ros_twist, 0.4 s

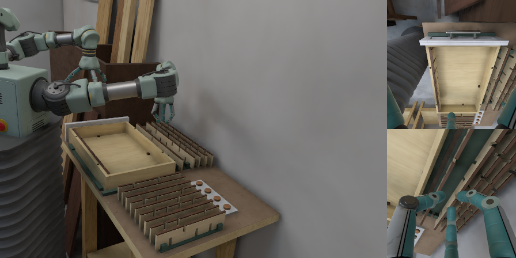R 453 -501 160, 0 0 -100, 67 -74 0, 24, tips 0 -21 146, 17 10 146, -18 10 145. L 461 -130 266, 0 0 -100, 96 -29 0, 142, tips 0 109 127, 95 -55 129, -95 -55 129. Base. Camera -1007 -820 715, 92 11 -37, 15 -98 11

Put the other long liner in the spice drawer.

right_twist: {linear: {x: 0.095, y: -0.078, z: -0.076}, angular: {x: 0.00, y: 0.00, z: 0.00}}
right_gripper: {position: 0.026}
right_thumb: {thumb_x: 0.000, thumb_y: -0.010, thumb_z: 0.007}
right_index: {index_x: 0.018, index_y: 0.010, index_z: 0.008}
right_middle: {middle_x: -0.015, middle_y: 0.006, middle_z: 0.008}
left_twist: {linear: {x: 0.000, y: 0.000, z: 0.000}, angular: {x: 0.00, y: 0.00, z: 0.00}}
left_gripper: {position: 0.142}
left_thumb: {thumb_x: 0.000, thumb_y: 0.000, thumb_z: 0.000}
left_index: {index_x: 0.000, index_y: 0.000, index_z: 0.000}
left_middle: {middle_x: 0.000, middle_y: 0.000, middle_z: 0.000}
cmd_vel: {linear: {x: 0.000, y: 0.000}, angular: {z: 0.000}}
